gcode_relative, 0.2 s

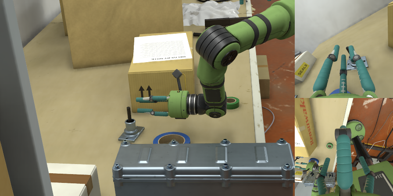R 413 10 311, 0 0 -100, 0 -100 0, 102. L 369 565 116, 77 64 0, 64 -77 0, 29. Camera -765 1335 770, 74 -52 -42, -60 -79 -9

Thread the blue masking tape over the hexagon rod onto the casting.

T1 G91 G1 X0.0 Y0.0 Z0.0 A0.0 B0.0 C0.0 S102.0
T2 G91 G1 X-4.2 Y-3.8 Z9.4
